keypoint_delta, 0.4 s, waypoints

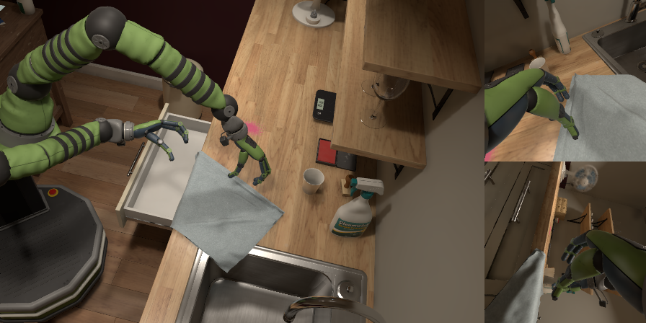R -108 1135 928, 84 27 -48, 54 -26 80, 64, tips 15 1 145, 23 80 144, 6 81 144. L 111 1115 810, -12 97 -20, -98 -9 16, 66, tips 15 0 145, 23 -80 144, 6 -81 144. Camera 2098, 8 79 61, 100 -10 0

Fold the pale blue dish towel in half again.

R515438440442593527481552478t500499500i500501500m500500500 L482502495508507542507501504t500500500i500499500m500500500
